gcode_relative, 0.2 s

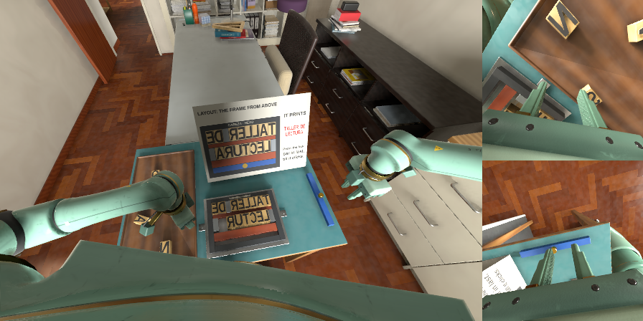R 400 -299 131, 0 0 -100, -96 -30 0, 30. L 264 212 68, 0 0 -100, 67 74 0, 53. Base. Camera 114 10 654, 56 8 -83, 13 -99 0

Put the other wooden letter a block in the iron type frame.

T2 G91 G1 X-7.7 Y62.0 Z-1.2 A-0.4 B-0.3 C12.9 S53.0
